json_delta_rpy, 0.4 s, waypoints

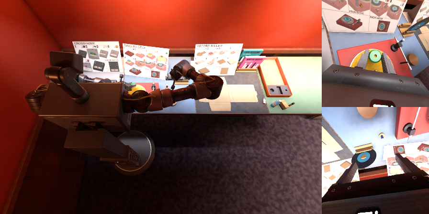R 428 -460 256, 42 0 -91, 0 100 0, 110. L 436 -113 167, 60 -48 -65, -50 -85 16, 36. Base. Camera -271 -370 1273, 41 1 -91, 1 -100 -1

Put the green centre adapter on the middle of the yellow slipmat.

{"right": {"position": {"x": -0.3, "y": -0.3, "z": 0.0}}, "left": {"position": {"x": -40.3, "y": -10.4, "z": -23.9}, "rotation": {"roll": 10.9, "pitch": 2.5, "yaw": -12.6}, "grip": 0.00}, "base": {"forward": 0.1, "left": 0.0, "turn_left": 0.0}}
